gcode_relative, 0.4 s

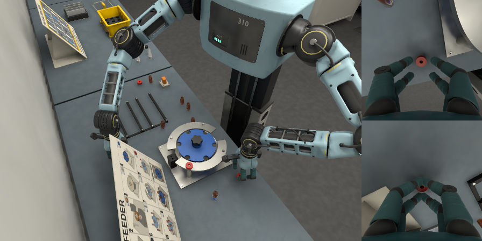R 527 -196 877, 0 1 -100, -82 -57 -1, 0, tips 19 -2 130, 19 6 131, -19 3 130, -19 -5 130. L 250 217 898, 0 0 -100, -59 -81 0, 33, tips 19 25 131, 19 -25 131, -19 -24 131, -19 25 131. Base. Camera 742 396 1753, -46 -47 -76, -70 71 -2

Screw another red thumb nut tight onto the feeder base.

T1 G91 G1 X0.0 Y0.0 Z0.0 A0.0 B0.0 C0.0 S0.4
T2 G91 G1 X1.3 Y0.4 Z-5.9 A0.0 B0.0 C0.0 S33.9
